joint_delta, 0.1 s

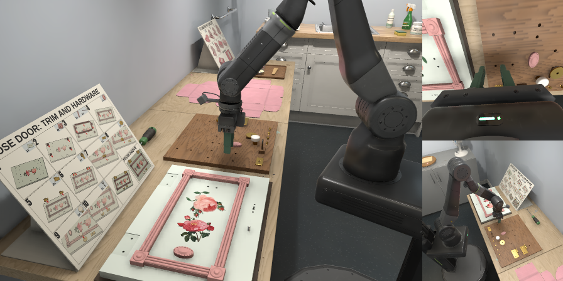R joints -30 37 104 1 39 9, 446 149 56, 0 1 -100, 35 -94 -1, 34. Torso joints 501. Base. Camera -24 922 545, 51 -73 -46, -82 -57 0

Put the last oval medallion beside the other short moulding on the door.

R569504498494499435500 B500500500
